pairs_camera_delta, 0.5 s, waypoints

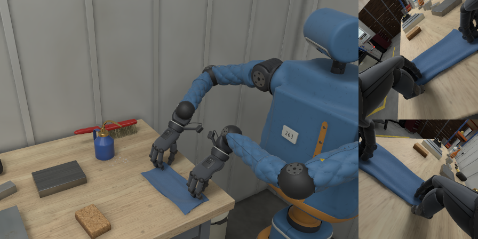R -53 171 1256, -3 89 45, -77 26 -58, 24, tips 17 28 123, 25 67 125, 6 69 124, -14 64 121. L 68 243 1126, -7 88 47, 78 -25 57, 20, tips 17 -31 123, 25 -66 124, 6 -67 124, -14 -64 121. Camera 742, 3 -89 -45

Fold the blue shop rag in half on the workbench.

R: position x=+1 y=+3 z=+3 rotation rx=+0.3 ry=+0.3 rz=-0.4 grip=-8 thumb thumb_x=+0 thumb_y=+6 thumb_z=-2 index index_x=+0 index_y=-4 index_z=-1 middle middle_x=+0 middle_y=-2 middle_z=+0 ring ring_x=+0 ring_y=-2 ring_z=+0 | L: position x=+1 y=+3 z=+2 rotation rx=+0.2 ry=+0.2 rz=-0.3 grip=-1 thumb thumb_x=+0 thumb_y=+0 thumb_z=+1 index index_x=+0 index_y=+2 index_z=+0 middle middle_x=+0 middle_y=+1 middle_z=+0 ring ring_x=+0 ring_y=+3 ring_z=+0
